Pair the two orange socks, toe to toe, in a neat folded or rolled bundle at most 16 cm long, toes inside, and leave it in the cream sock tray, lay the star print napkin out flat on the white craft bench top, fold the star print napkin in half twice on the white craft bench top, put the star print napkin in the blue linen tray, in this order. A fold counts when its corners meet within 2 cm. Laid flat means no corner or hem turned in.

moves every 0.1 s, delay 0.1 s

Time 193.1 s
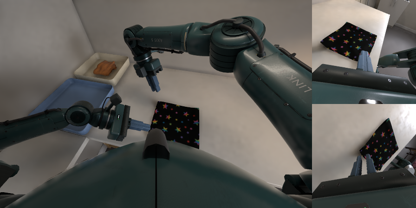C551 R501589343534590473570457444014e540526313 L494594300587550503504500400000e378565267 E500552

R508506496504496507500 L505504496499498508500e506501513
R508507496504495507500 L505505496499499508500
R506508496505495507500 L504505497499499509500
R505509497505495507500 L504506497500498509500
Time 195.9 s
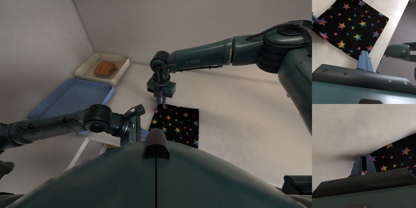C551 R507608340505600498591494459014e570528314 L497607297564576508511500401000e388570278 E500552

R501483500 L499487500
R501477500 L499482500
R500476500 L499482499
R500480500 L499485500
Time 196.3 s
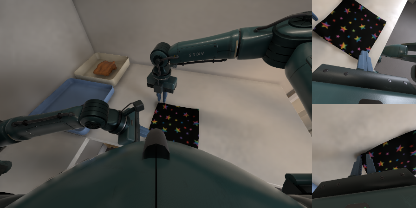C551 R507600340505600498591495459014e571524313 L496601297564577508511500401000e388569279 E500552

R501488500 L500492500
hold
hold
hold
R504498497500498501524 L505497500499496502538
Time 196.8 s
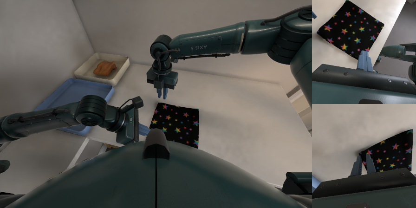C551 R507596340505600498591494459014e572521313 L496598297564577507511500401000e388567280 E500552

R509497495499497502500 L510494499498491505500
R512496495499496503500 L514493498497488506500
R513496495499496504500 L513494497497488506500
R513496494499496503500 L512494498497488506500
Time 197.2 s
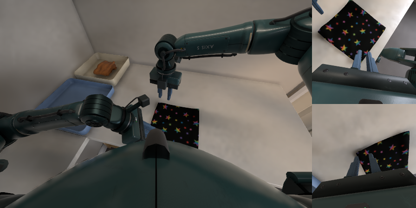C551 R510595338503600497593496463034e576521312 L499596297558580512522498402020e394569286 E500552

R513497493499496503500 L513495498497488507500
R513498493499496503500 L514496498497488507500
R514498494499496504500 L514496497497488507500
R514498494498496504500 L514496498497487507500
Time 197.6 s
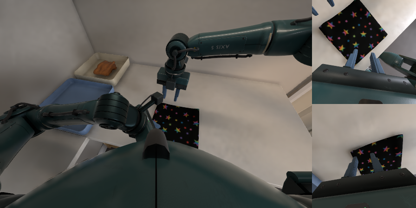C551 R516593335498600496595501469038e585521309 L505594296548586518539497408038e409572295 E500552

R514499494498496503500 L514497498497487507500
R515499495499496503500 L515498497497487507500e540496516
R515499495499497503500 L515499497497487507500e538489517
R515500496 L515499497497487507500e536484516
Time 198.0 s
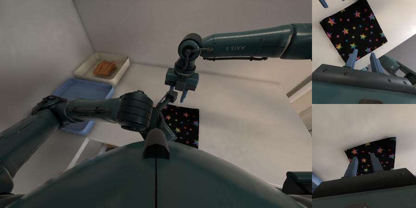C551 R522593333493600494597505474038e593522305 L511593295535591522556498417038e426571303 E500552

R515500496 L515500496497487506500e534482514
R515501496 L516500496496486505500e532482511
R516503495 L517501496495486505500e530482508
R516504496 L517502496495486504500e528482506
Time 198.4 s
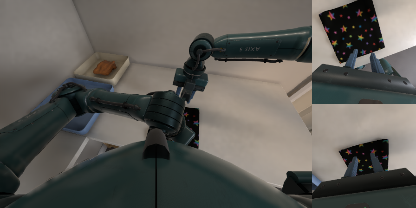C551 R528592331491599493597507475038e599522302 L518592293522595523572500430038e440564309 E500552

R516504496 L516503496496487504500e527483505
R515504496 L516503497496487504500e526484503
R515504496 L517504497496487504500e525484502
R515505496 L516505497496487504500e524484501
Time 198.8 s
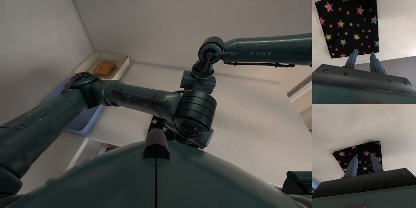C551 R535594329492599493597507475038e605523298 L525593291511597520584502446038e452556311 E500552

R514505497e510500492 L515505496496487504500e522484500
R513504498 L515504496496488504500e521484498
R513504498 L515505496496488503500e520485498
R513506498 L515507497496488503500e519487497
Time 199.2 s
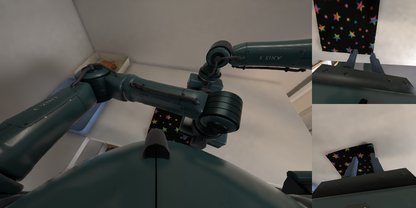C551 R541596328491599493597507475038e609523294 L532595290501599515593505463038e462550311 E500552

R512505498 L514507497496489503500
R507503498 L508504498
hold
L500499500500500500500
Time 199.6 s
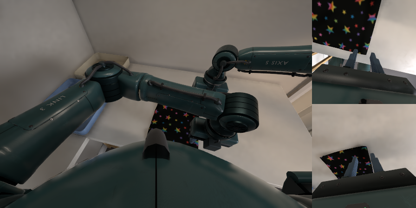C551 R546598327491599493597507475038e612524292 L537598289495599510597507477038e469547309 E500552

hold
hold
R501509500 L500510501
R502517500 L501519501
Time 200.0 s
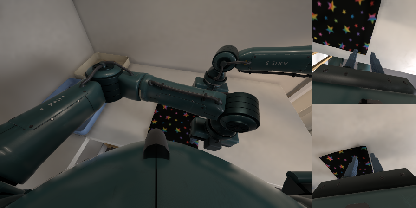C551 R546598327492599493597507475038e612524292 L537598289495599510597507477038e469547309 E500552

R502521499 L501522501
R501519499 L501519499
R501514500 L501514500
R500509500 L501509500
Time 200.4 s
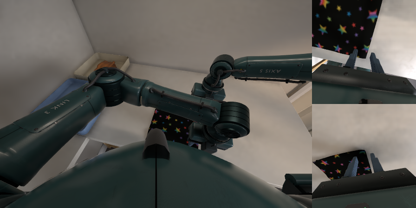C551 R546606327492599493597506475038e612528292 L537606289495599510597507477038e469551308 E500552

R500505500 L500505499
hold
hold
L500501500
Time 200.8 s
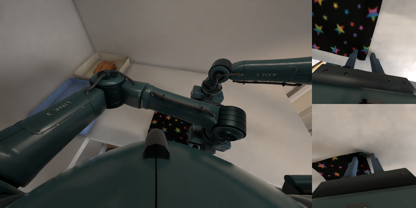C551 R547609327492599493597506475038e612529293 L538608289495599510597507477038e469552308 E500552

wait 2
R498500501500500500491 L498501501500500500491
R496500501 L496501501
L496501501
hold
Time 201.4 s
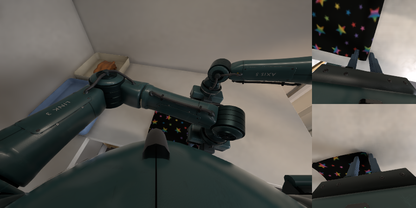C551 R546609327492599493597506475029e611529293 L537608289495599510597507477029e469552308 E500552

hold
hold
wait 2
R497500501500500500491 L497501501500500500490
R495501501 L496501501
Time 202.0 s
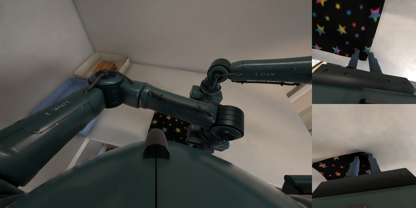C551 R545609327492599493597506475029e611529293 L537608289495599510597507477029e468552308 E500552

L496501501
hold
hold
hold
hold
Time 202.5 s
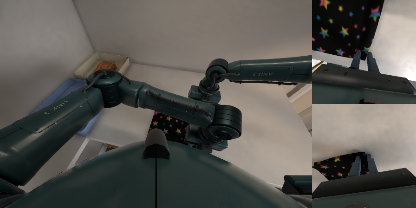C551 R544609327492599493597507475020e610529294 L536608289495599510597507477020e467552309 E500552

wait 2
R500500501500500500491 L499501501500499500490
R498500501 L497502501
R496500501 L495502502
hold
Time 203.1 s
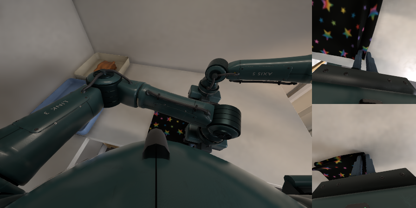C551 R544609327492599493597507475012e610529294 L535608289495599510597507478013e467552309 E500552

hold
hold
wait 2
R497500501500500500494 L497502501500500500493
R496500501500500500494 L495502501500500500493
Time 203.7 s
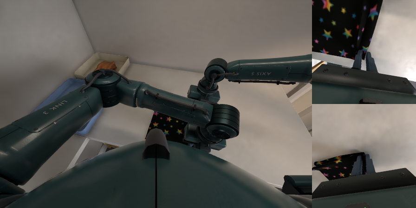C551 R543609328492599493597507475012e609529295 L535608290495599510597507477013e466552309 E500552

R497501501500500500494 L495502502500500501495
R499501501500500500495 L497503501500500501495
R500501501500500500495 L498503501500500501495
R500501500
L499503501500500500500
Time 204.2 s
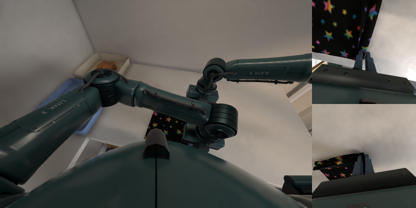C551 R542609328491599493597507475008e609529296 L534608290495599510597507477009e465552309 E500552

hold
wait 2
R498493501 L496496501
R495485501 L494489502e496491504
R493482502e496490502 L492484502
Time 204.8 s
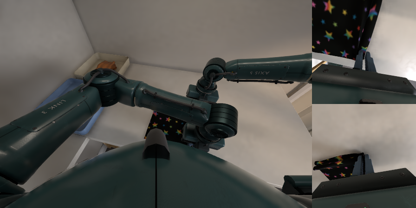C551 R542608328491599493597507475007e609529296 L533607290495599510597507477007e465552310 E500552

R493482502 L492482501
R493482503 L491481501
R491481503 L491482502
R490481504 L490483502
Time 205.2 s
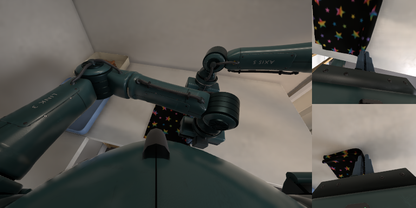C551 R539599329492599493597506475007e607524296 L530599291495599510597507477003e462547312 E500552

R489482504500500499500 L489482503500500500500
R487482503 L487482503500500499500e486483505
R486482504 L486482502e485476505
R486482504 L486482502
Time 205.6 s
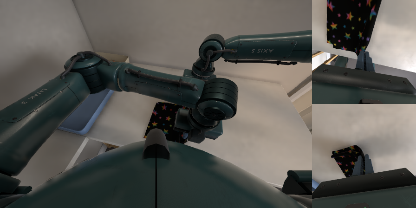C551 R534591330492599493597506475007e603521299 L525591292496599511597506477003e457542313 E500552

R486482504500500499500 L486483503499500500500
R486482504 L486483504e484488503
R486482505 L486482504e484482503
R486482504500499499500 L486483503499500499500e482478501
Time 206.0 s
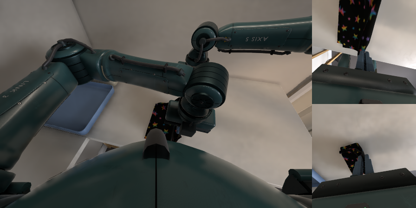C551 R528584331494600493597505475007e598517301 L519584293497599510597505477003e451536315 E500552

R486482504 L485484503
R485484504500500499500 L485484504
R485484504 L485483504
R484483504500500499500 L485482504500500499500
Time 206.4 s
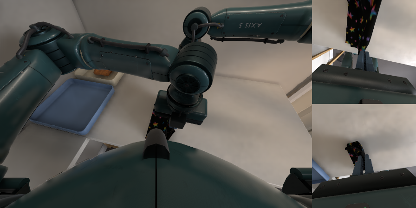C551 R522577333495600493597503476007e592514304 L513577295498600510597504477003e443529315 E500552

R484483503 L484482504
R485484503500500499500 L484483504499500499500
R486485503 L485485503e481485496
R485486503499500499500 L485486503e481478494
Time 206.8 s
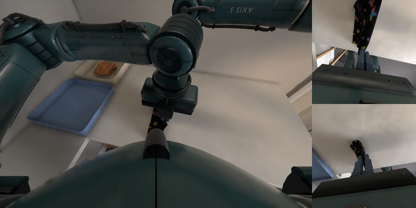C551 R515570334496600493597502476007e586510306 L506570297500600509597502477003e435526314 E500552

R485486504 L486486503500500499500
R486486504 L486487503
R486486505500500499500 L486488503
R487487504 L486488502
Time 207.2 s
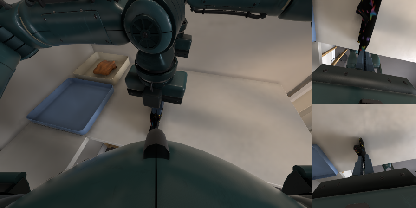C551 R509563336497600491597501476007e579507307 L500563298501600509597501477003e427519312 E500552

R488489503 L487488502499500500500
R493493502 L492492501
hold
R500500501 L500500500500500500500
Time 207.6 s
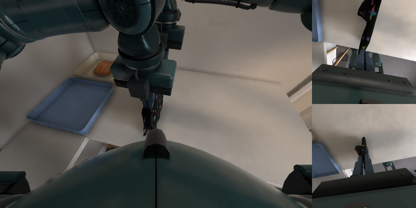C551 R504558337498600491597500476007e573505308 L495558299502600508597500477003e422518311 E500552

hold
hold
hold
hold
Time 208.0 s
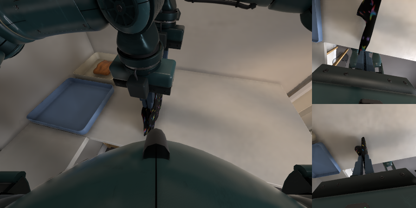C551 R504558337498600491597500476007e573505308 L495558299502600509597500477003e422518311 E500552

hold
hold
hold
hold
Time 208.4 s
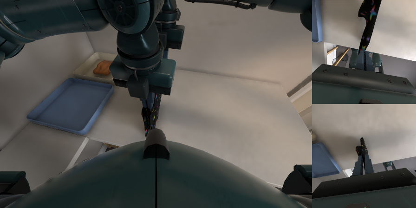C551 R504558337498600491597500476007e573505308 L495558299502600509597500477003e422518311 E500552

hold
hold
hold
hold
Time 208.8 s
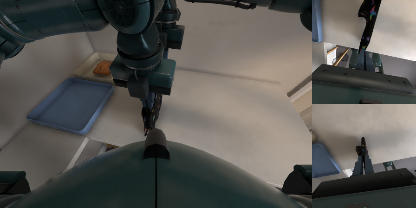C551 R504558337498600491597500476007e573505308 L495558299502600509597500477003e422518311 E500552

hold
hold
hold
hold
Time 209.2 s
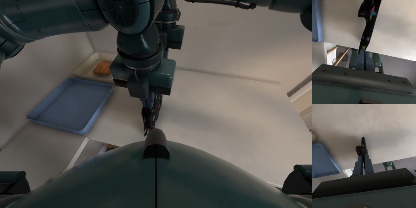C551 R504558337498600491597500476007e573505308 L495558299502600509597500477003e422518311 E500552

hold
hold
hold
hold
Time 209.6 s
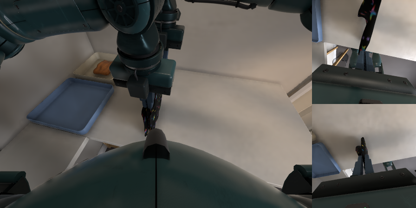C551 R504558337498600491597500476007e573505308 L495558299502600509597500477003e422518311 E500552

hold
hold
hold
hold
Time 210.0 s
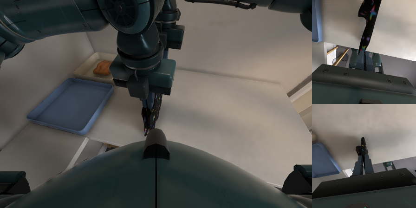C551 R504558337498600491597500476007e573505308 L495558299502600509597500477003e422518311 E500552

hold
R490501502 L490501502
R480502504 L480502504
R473502506 L474502505
R473501507 L474502506
